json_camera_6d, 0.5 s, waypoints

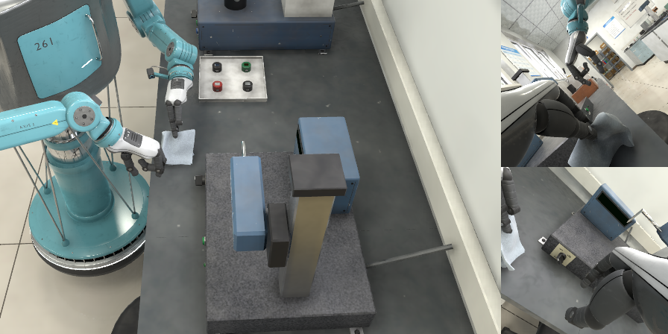R -235 10 1174, -3 65 76, 100 4 0, 23, tips 15 20 124, 15 73 125, 6 44 74. L -191 -90 1327, 1 97 22, -7 -22 97, 0, tips 15 -41 126, 16 -55 127, 6 -45 63. Camera 1035, 3 -65 -76
{"right": {"position": [-0.235, 0.010, 1.174], "rotation": [0.029, -0.761, 0.649, 0.999, 0.042, 0.005], "gripper": 0.023, "thumb": [0.015, 0.020, 0.124], "index": [0.015, 0.073, 0.125], "middle": [0.006, 0.044, 0.074]}, "left": {"position": [-0.191, -0.090, 1.327], "rotation": [-0.998, 0.027, -0.061, -0.065, -0.222, 0.973], "gripper": 0.000, "thumb": [0.015, -0.041, 0.126], "index": [0.016, -0.055, 0.127], "middle": [0.006, -0.045, 0.063]}}

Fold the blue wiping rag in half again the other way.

{"right": {"position": [-0.235, 0.010, 1.173], "rotation": [0.029, -0.760, 0.649, 0.999, 0.042, 0.005], "gripper": 0.023, "thumb": [0.015, 0.020, 0.124], "index": [0.015, 0.073, 0.125], "middle": [0.006, 0.044, 0.074]}, "left": {"position": [-0.192, -0.094, 1.341], "rotation": [-0.998, 0.025, -0.063, -0.066, -0.201, 0.977], "gripper": 0.000, "thumb": [0.016, -0.055, 0.122], "index": [0.018, -0.043, 0.123], "middle": [0.006, -0.045, 0.063]}}
